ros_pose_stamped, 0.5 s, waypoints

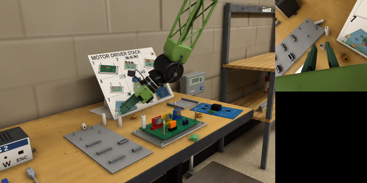R 1055 125 862, 67 37 -64, 49 -87 -1, 26. Base. Camera 649 840 1157, 41 -88 -26, -91 -41 -5
pose: {position: {x: 1.0553, y: 0.1255, z: 0.8623}, orientation: {x: -0.878, y: -0.226, z: -0.408, w: 0.108}}
gripper: {position: 0.0265}
base: {forward: 0.0000, left: 0.0000, turn_left: 0.000}

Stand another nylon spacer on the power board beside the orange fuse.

pose: {position: {x: 1.0704, y: 0.1348, z: 0.8240}, orientation: {x: -0.878, y: -0.226, z: -0.408, w: 0.108}}
base: {forward: 0.0000, left: -0.0001, turn_left: 0.000}
